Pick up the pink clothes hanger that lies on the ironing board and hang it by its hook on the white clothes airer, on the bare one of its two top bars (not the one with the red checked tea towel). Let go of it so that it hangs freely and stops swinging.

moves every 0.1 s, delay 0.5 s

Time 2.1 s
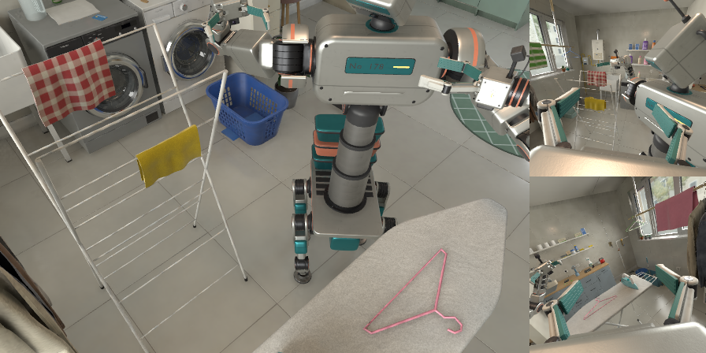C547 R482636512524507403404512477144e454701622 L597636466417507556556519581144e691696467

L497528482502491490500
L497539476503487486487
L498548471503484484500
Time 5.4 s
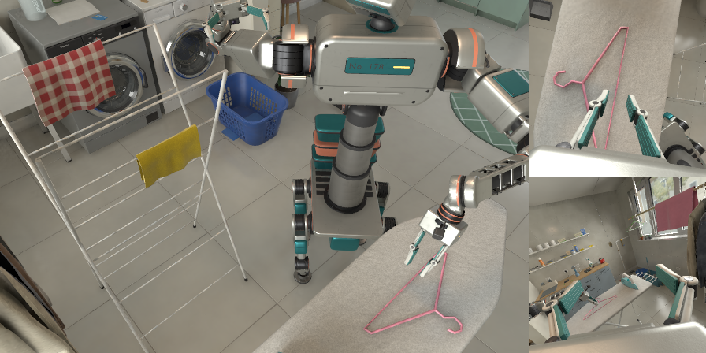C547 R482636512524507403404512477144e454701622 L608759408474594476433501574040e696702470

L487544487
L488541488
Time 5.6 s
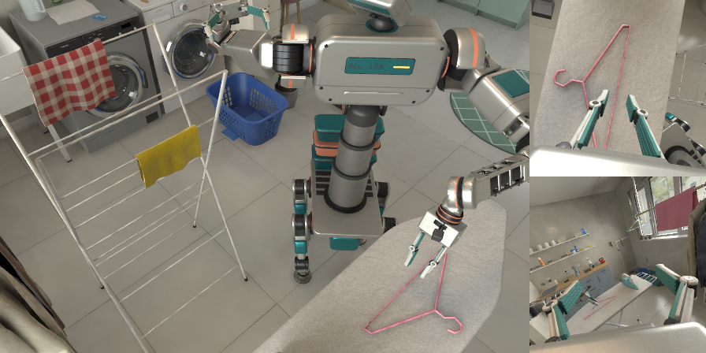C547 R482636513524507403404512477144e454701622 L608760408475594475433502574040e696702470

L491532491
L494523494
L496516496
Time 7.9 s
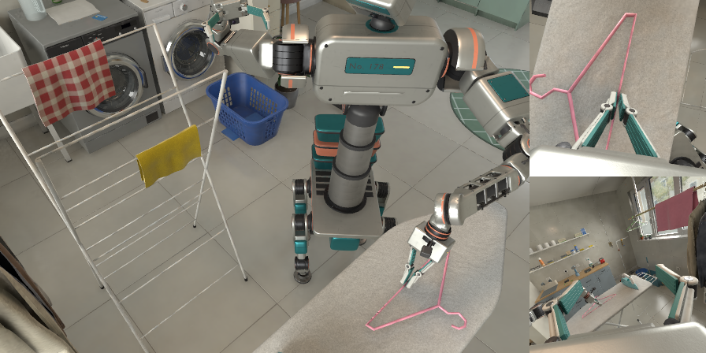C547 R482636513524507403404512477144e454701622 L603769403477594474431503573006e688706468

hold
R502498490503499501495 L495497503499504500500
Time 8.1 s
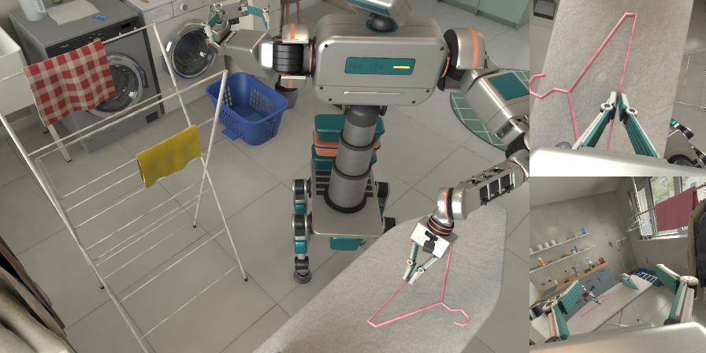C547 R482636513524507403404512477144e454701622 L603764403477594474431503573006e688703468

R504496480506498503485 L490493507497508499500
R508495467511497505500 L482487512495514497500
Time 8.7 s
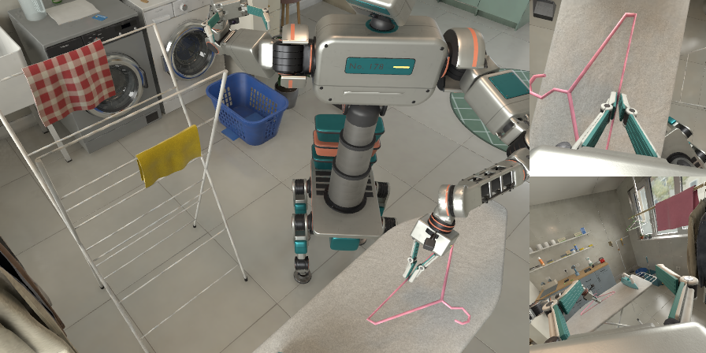C547 R482635511525509404404512476144e454700622 L603762403476594475433503574006e688702467

R509507468511497505490 L470478524493524496500e489488495
R509509472510497505500 L471478525492524496500
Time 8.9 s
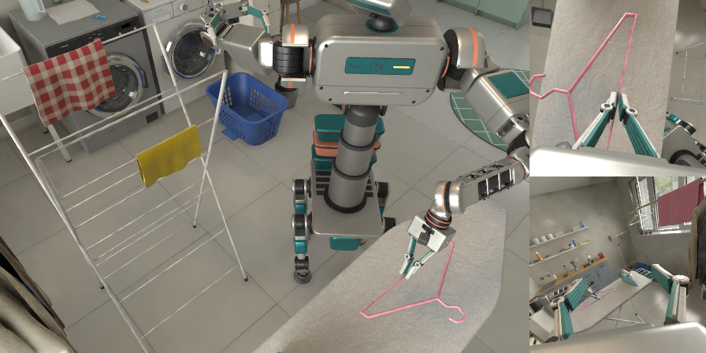C547 R483634506526516405404511475122e450692620 L600760405476593474439506579006e688701467

R509512475510497505489 L472478525492524496500
R509513477510497505500 L472478525492524496500
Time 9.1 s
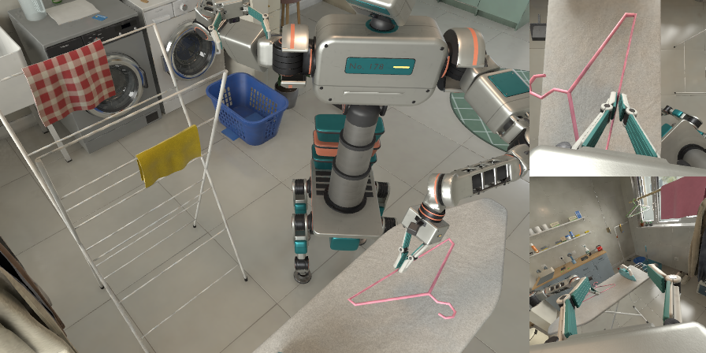C547 R485634499527524407404509474115e445681616 L595757408475593472449512585006e687699466

R509515479510497504490 L472477525492523496500
R510517480509496504500 L472477526491523496500
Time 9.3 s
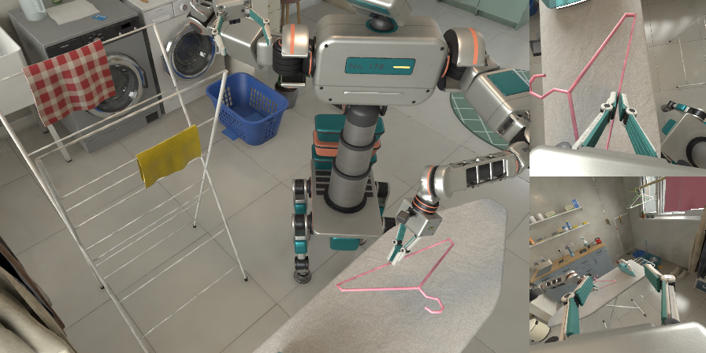C547 R487635493528532410404507473105e442672610 L590753412473592472462517591006e685697465

R510518481509496504490 L472477526491523496500
R510519482509496505500 L472478527491524496500
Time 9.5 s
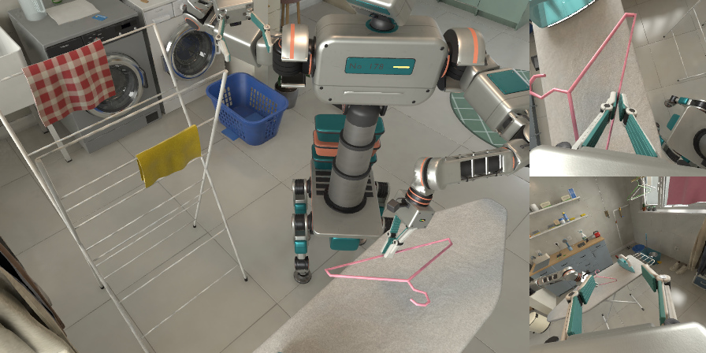C547 R488636489529538412404506472095e440666605 L586750416471591471475522594006e684695465

R510520483509496505490 L473478527492524496500
R512520483509496505500 L473478528491524496500
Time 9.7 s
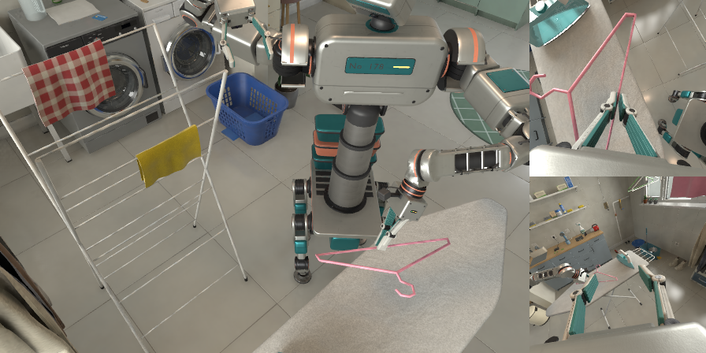C547 R490638485529544415405505470084e439661601 L581746420470591471488526596006e682692464

R512520484509496504489 L473478528491523496500
R513521484509495504500 L473478528491524497500
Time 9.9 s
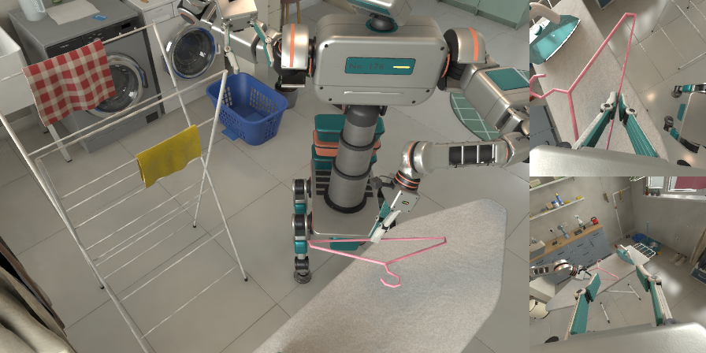C547 R491641482530549418405505469075e438657597 L576742424468590470501532595006e680690463

R513521484509495504492 L473478528491523497500
R514522484509495505500 L473478528491524497500
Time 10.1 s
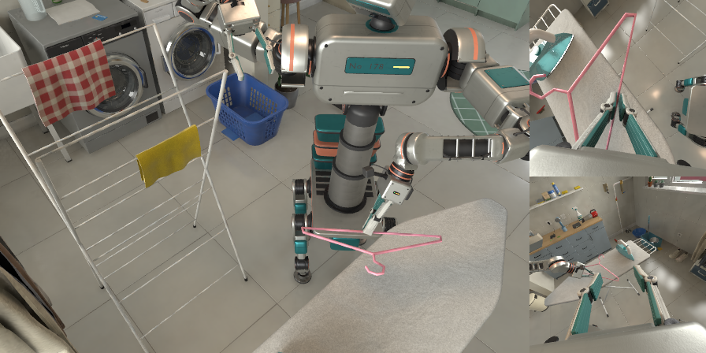C547 R493644479530555422406504467065e437653594 L572739428466589470514536592006e678686462

R515522484510495505500 L474478529491523496500
R516522484510495505500 L474479529491523496500
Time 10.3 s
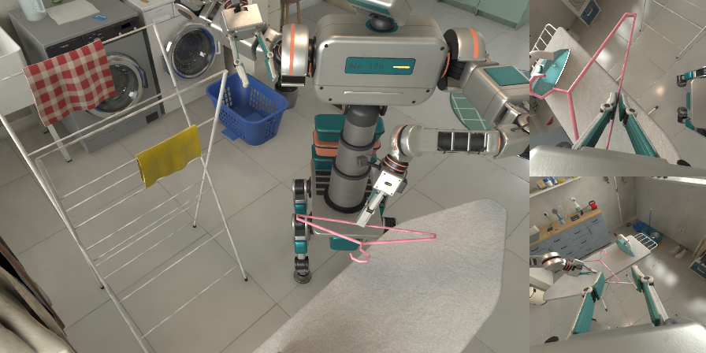C547 R495648476530559425406503465055e437649590 L568735433464589470527540587006e675683462

R517521484509495504500 L474479530490523496500
R517521484509494504500 L474479530490524497500e480485501
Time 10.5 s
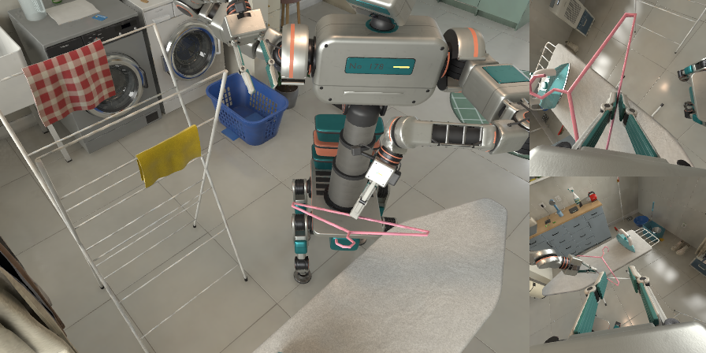C547 R497651474530564429407502463044e438645587 L563732437462588471539544581006e672680461

R518520483509494504500 L475479530490524497500
R519520483509494505500 L475479530491523497500
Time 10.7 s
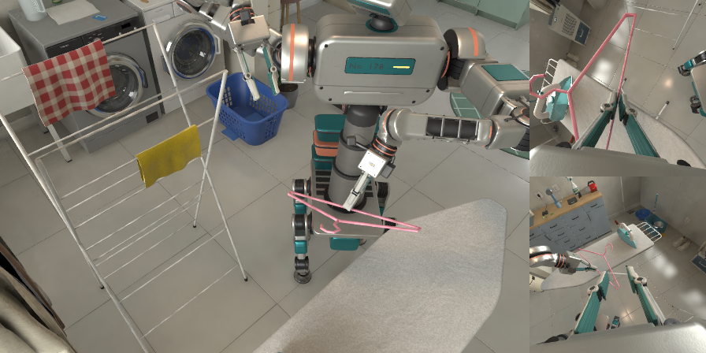C547 R499654471530569434408502460041e439640583 L559728442460587471550547573006e670677461

R520519483509494505500 L475479529491523496500
R521518482509494505500 L475479530490523496500
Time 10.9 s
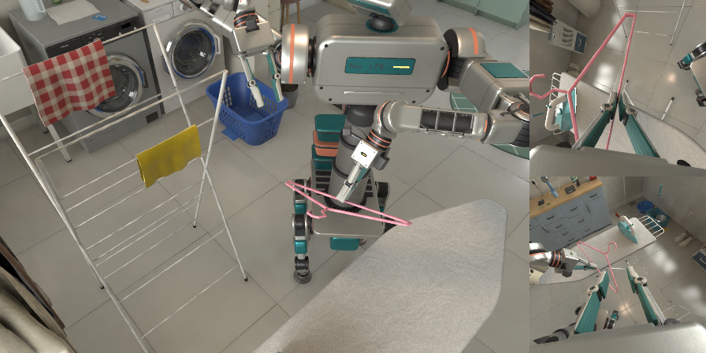C547 R502658468529573439409501458041e441635579 L554725446459587472560549563006e666674461

R522518482509494505500 L475479530490523496500
R523517481509493505500 L476480531490523496500
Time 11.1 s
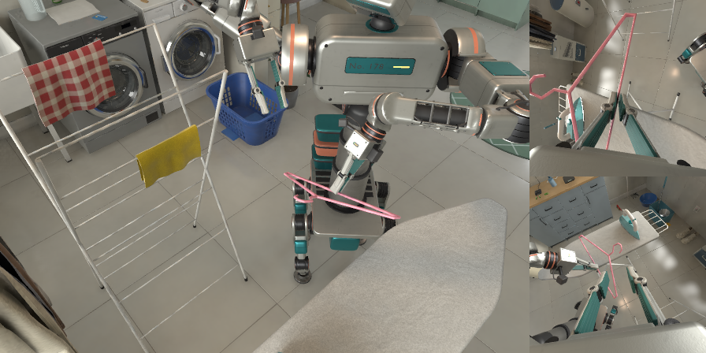C547 R505661466529577444411501455041e443630575 L550721451457586473569551551006e663670461

R524516481508493505500e519485458 L477481530490522497500
R521512484506494504500e514492462 L480484525492519497500
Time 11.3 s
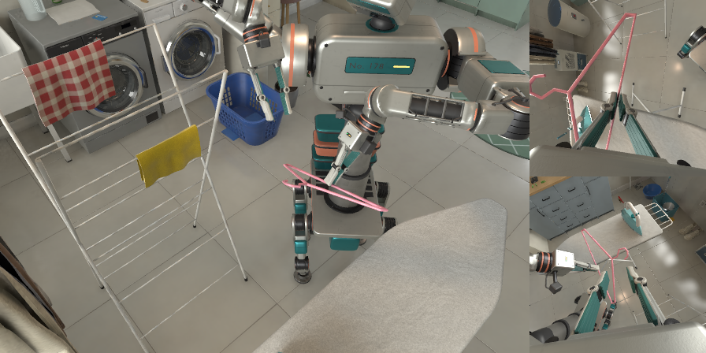C547 R508665463529581449412501452041e446625570 L546718456455585474576552539006e660668462

R517509488505496502500e508497470 L485489519494514498500
R510505493e504499481 L491493512496509499500
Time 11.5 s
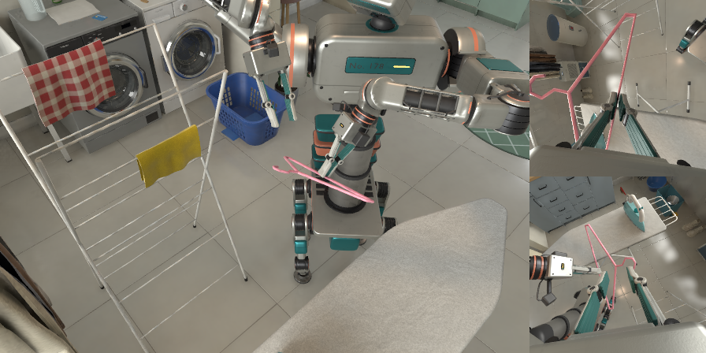C547 R511667460528584454414501450041e449620564 L542715461454585475582552526006e656665462

Re501501491
hold
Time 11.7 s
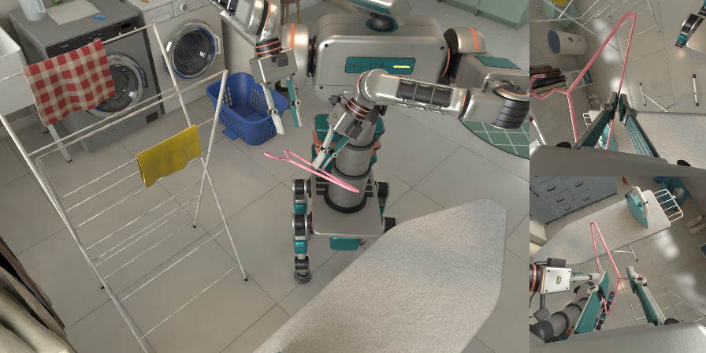C547 R515670457526588460415501447041e453616558 L538711466453585476585551512006e652661463

hold
hold
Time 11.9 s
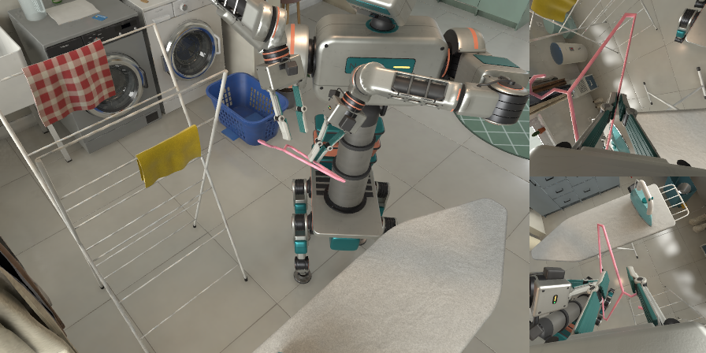C547 R518672455525590464417501444041e456614551 L535709470452585477587549501006e649658465

hold
R506515493499500501482e495506487
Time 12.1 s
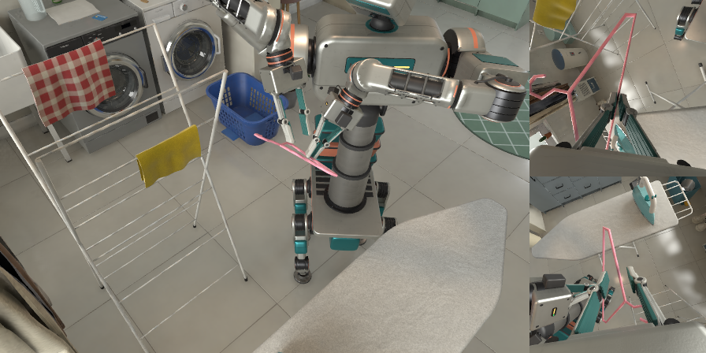C547 R520673454525591466418501443041e457613547 L533708471452585478587549496006e647657465

R511530487e496509477
R514541483e499508472
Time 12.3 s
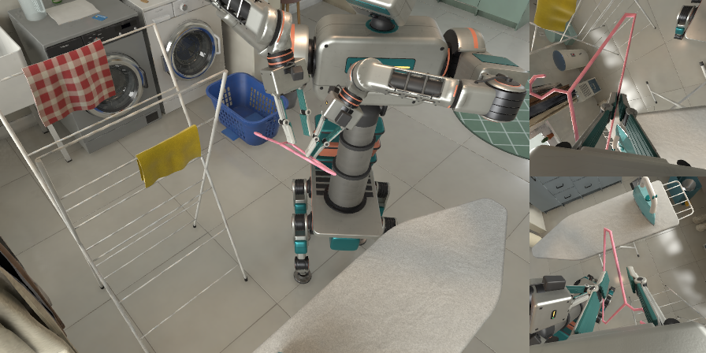C547 R520673453525591466418502443041e457613546 L533708472451584478587549495006e647657465

R513542483499500500500e502506473
R510533487e500506478
R507523492e498507484
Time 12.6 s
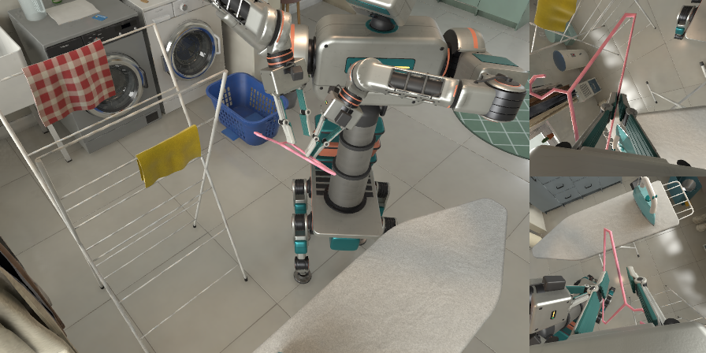C547 R520673453526590466418502443041e457614546 L533708472451584478587549495006e647657465

R504513495e497506491 L499500500
hold
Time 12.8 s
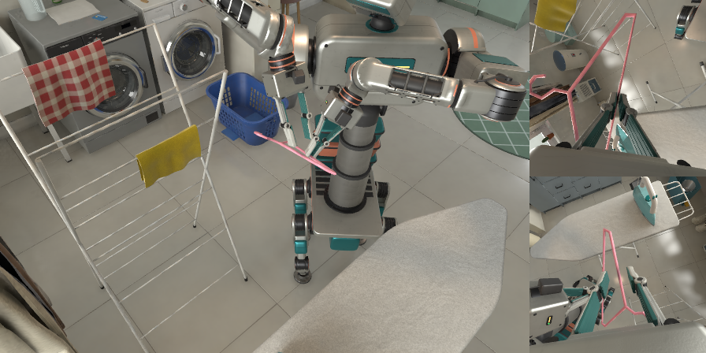C547 R522677452525590465418501443041e456615543 L533707472451584478587549495006e647657465

hold
R500500500500500500477
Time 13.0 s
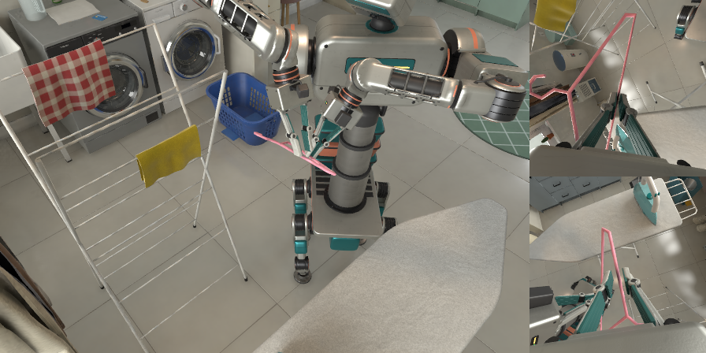C547 R524684449524591465418500443023e457616538 L533708472451584478587549495006e647657465

hold
hold
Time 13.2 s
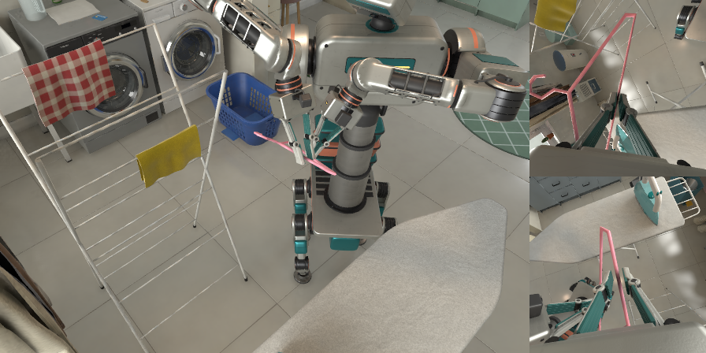C547 R525688447524590465418500443023e457617535 L533708472451584478587549495006e647657465

hold
hold
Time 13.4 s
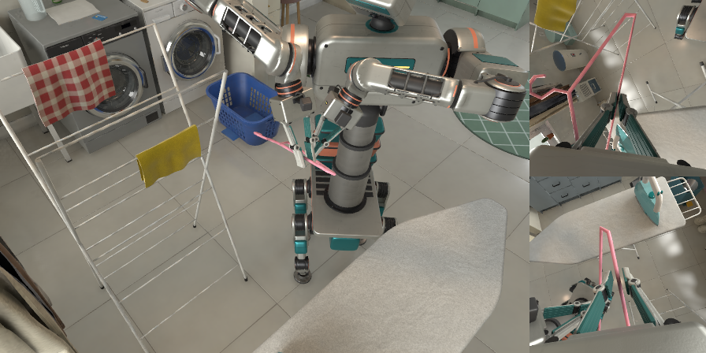C547 R526690446525590465418500443023e457617534 L533708472451584478587549495006e647657465

hold
hold
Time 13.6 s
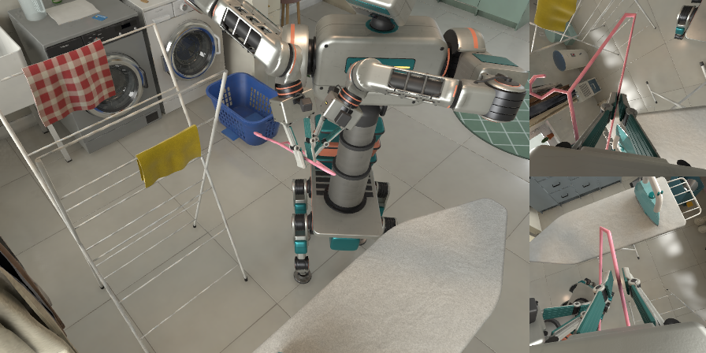C547 R526690446525590465418500443023e456618534 L533708472451584478587549495006e646657465

hold
L500500500500500499519
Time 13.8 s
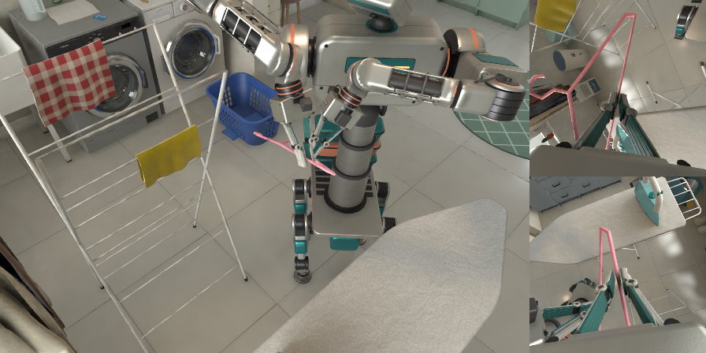C547 R526690446525590465418500443007e456618534 L533708472451584478587549495006e646657465

hold
hold
L500500500500500500500
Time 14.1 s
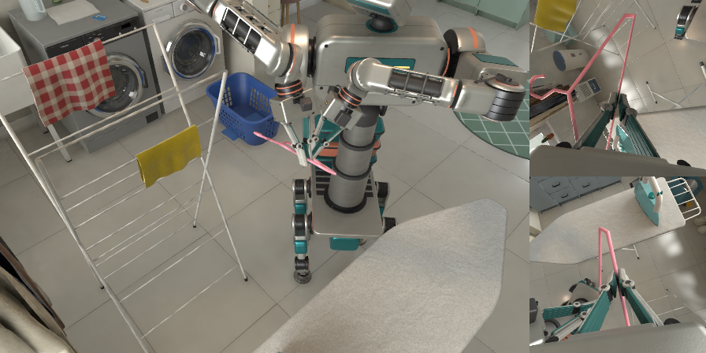C547 R526690446525590464418500443006e456618534 L533708472451584478587549495006e646657465

hold
hold
L502497501
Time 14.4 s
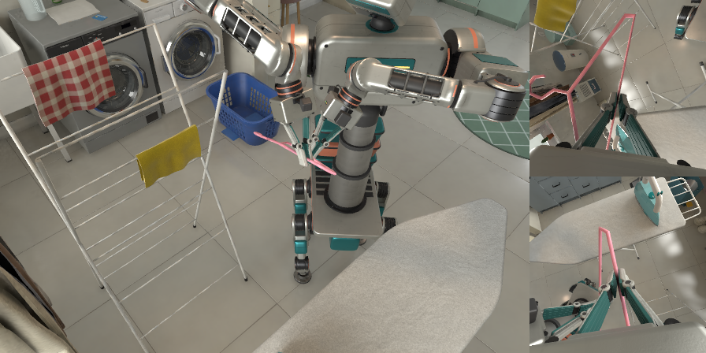C547 R526690446525590464418500443006e456618534 L533708472452585478587549495008e646657465

L505491502
L512480505500500500503
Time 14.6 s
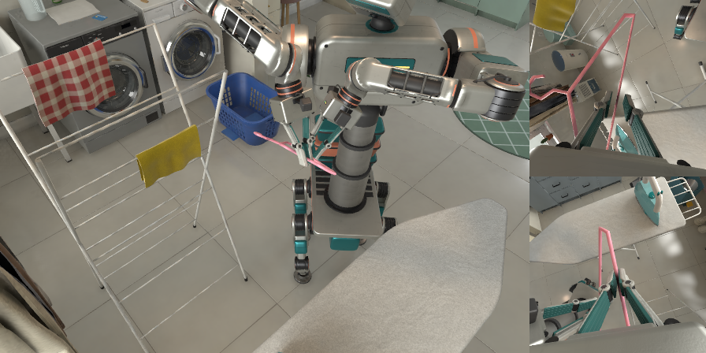C547 R526690446525590465418500443006e456618534 L533708472452585478587548495026e646656465

L521469508
R494500500501499502500 L527465509500500500520
R483500499501498505500 L531468508
R467500498502497510500 L531472506
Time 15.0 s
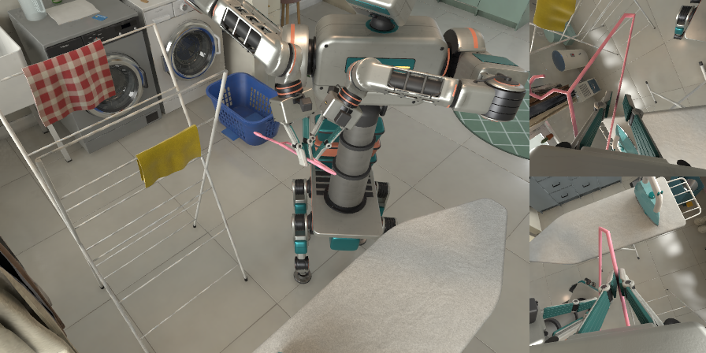C547 R526690446525590465418500443006e456618534 L533707472452585478587548495026e646656465

R451500497503496515500e495503503 L531476505
R440501498503495519500e495503504 L536477505500500500515
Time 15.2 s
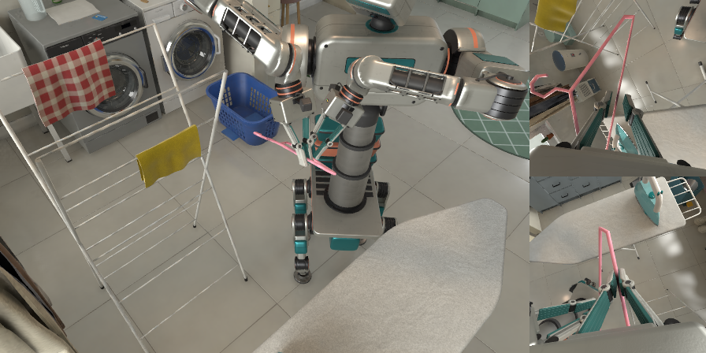C547 R526690446525590465418500443006e456618534 L534705472452585478587548495026e648655466

R433502498503495521500e498500506 L546478504e543494503
R430503499502495523500e502495509 L548480503500500499506e544496504
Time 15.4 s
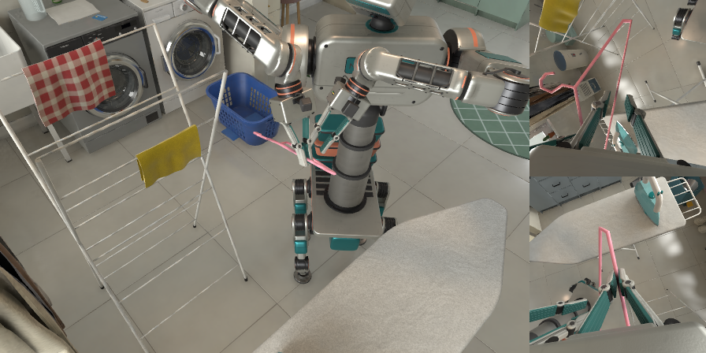C547 R525690446525590465418500443006e456618534 L538699474451585478587549495042e651651466

R430503499502495523500e499498509 L540486502
R430504500501496523500e496502508 L526492501
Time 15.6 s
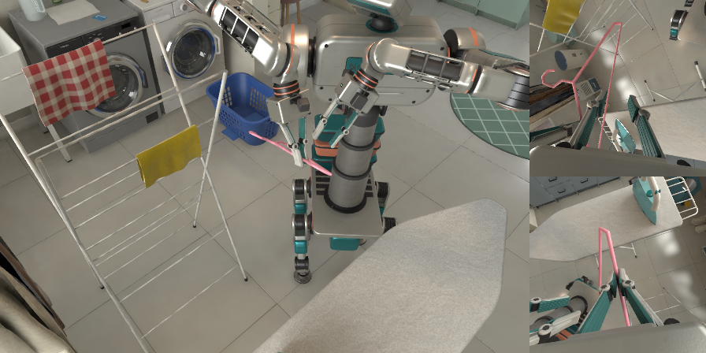C547 R521690446521591466419497441006e456618535 L544695475451584478587549495046e656649467

R428505500500497523500e496502509
R428506499500497523500
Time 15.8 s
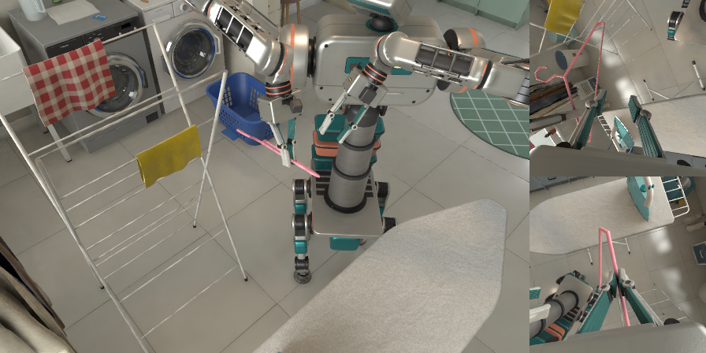C547 R512690446514594468421491439006e455619535 L549691476451584478587549495059e661647467

R429506499499498523500
R430505499498498523500
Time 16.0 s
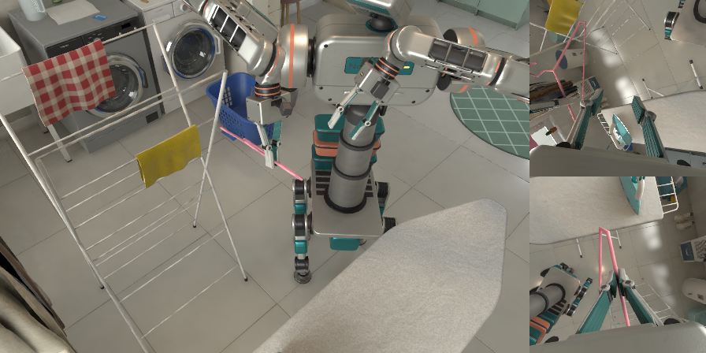C547 R501691445504595469425482436006e454618537 L557687476451584477587549494065e669646468

R430506499498499523500
R429506499498500524500e499499506
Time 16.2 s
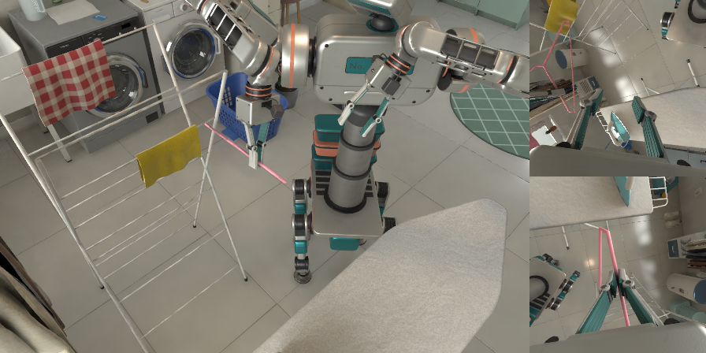C547 R490691445493595469430474434006e454619538 L562685477451584477587549494065e673646469

R429507498497500524500e493507502
R430507497497501524500e491509500
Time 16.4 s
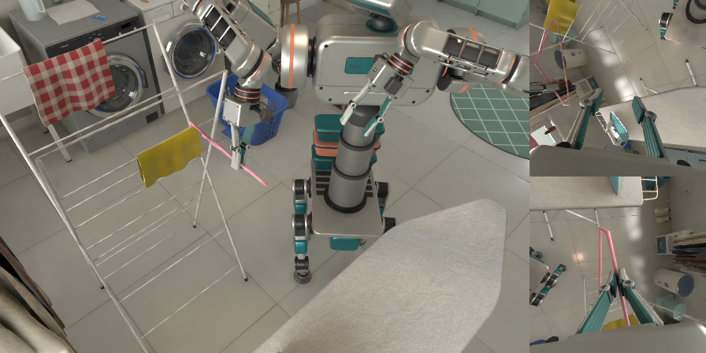C547 R478692445483593469434465433006e453619540 L563685477452585478587548494065e674646469

R431507496496502524500e494507496
R438506495496502521500
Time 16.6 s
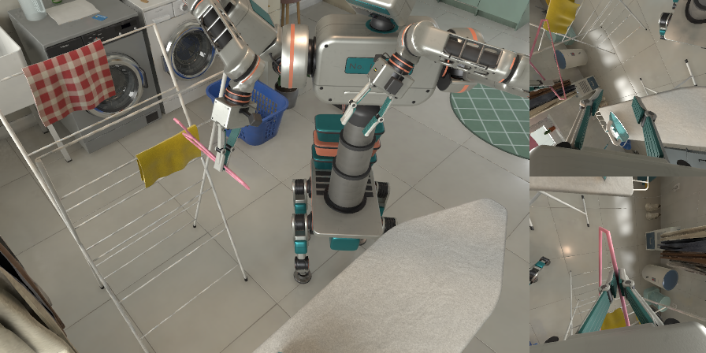C547 R467693444472590468440457433006e453619542 L563685477452585478587548495065e674646469

R450505495497502518500
R466503497498501512500
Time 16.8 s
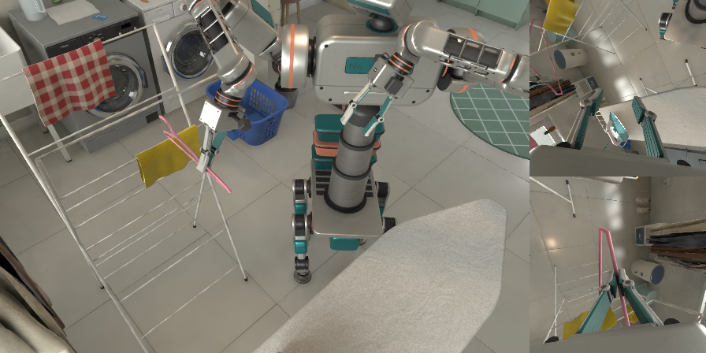C547 R456695444461586466446449433006e452619543 L563685477452585478587548495065e674646469

R482501498
R492500499499500504500
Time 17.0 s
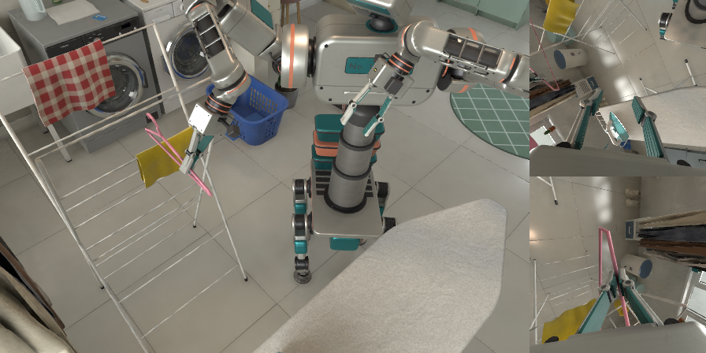C547 R444696444451579465453442434006e451620543 L563685477452585478587548495065e674646469

hold
hold
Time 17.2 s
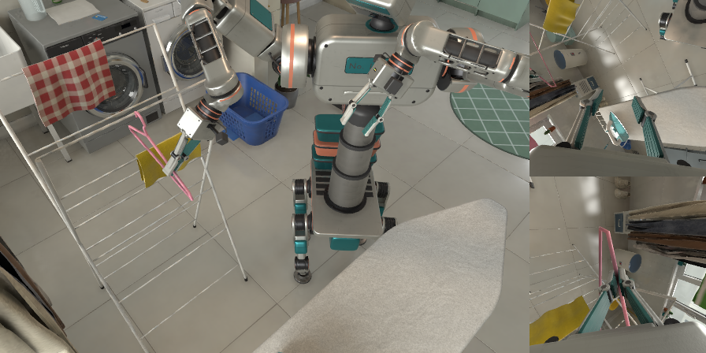C547 R434697443441572464460435436006e450621543 L563685477452585478587548495065e674646469

R500500500
R499500502
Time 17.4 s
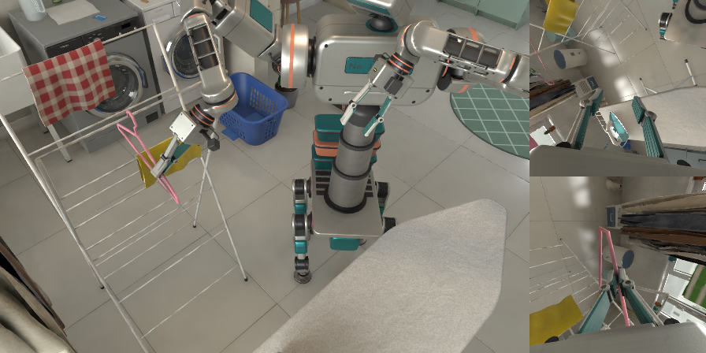C547 R427698442435567464464431437006e450622541 L563685477452585478587548495065e674646469

R493503512501500499500
R486506522502500498500
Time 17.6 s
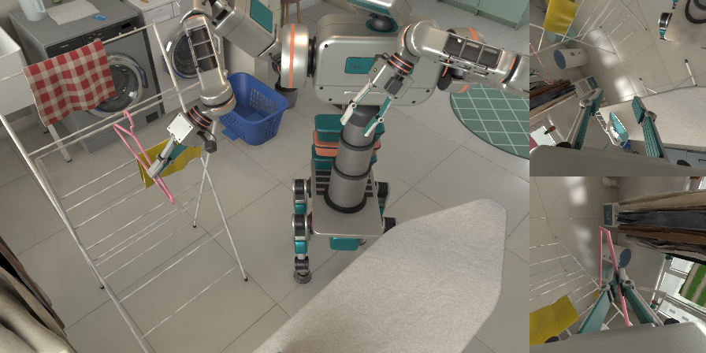C547 R425698442434565463466430437006e450622541 L563685477452585478587548495065e674646469

R481511528
R480516528
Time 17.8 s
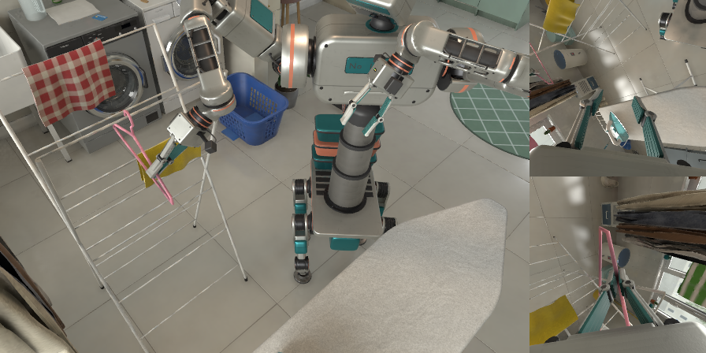C547 R425698442433564463467429438006e450622541 L563685477452585478587548495065e674646469

R484520522
R488522516
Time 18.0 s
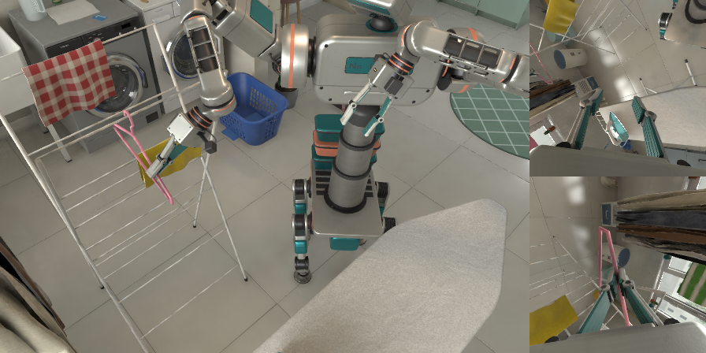C547 R425698442433564463467429438006e450622541 L563685477452585478587548495065e674646469

R493521510
R496519507
